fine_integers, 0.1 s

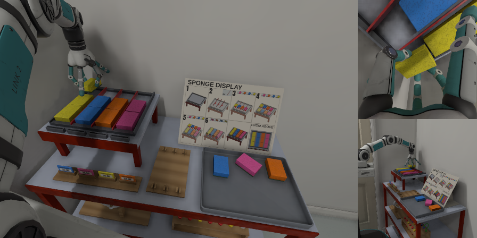R 662 414 223, 0 0 -100, -15 99 0, 48, tips 0 -34 147, 109 -35 133, 18 26 146, -18 25 146, -111 -36 131. Base. Camera 99 -156 596, 76 20 -62, 29 -96 5
66207,41363,22302,-2427,31293,-46,4793,0,-3376,14707,10886,-3540,13287,1826,2615,14650,-1757,2461,14641,-11105,-3595,13096,0,0,0

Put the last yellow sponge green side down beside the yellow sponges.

66154,41326,22266,-2426,31290,-41,4660,0,-3215,14665,11061,-3610,13127,1771,2594,14632,-1744,2427,14571,-11081,-3596,13089,6,14,-4
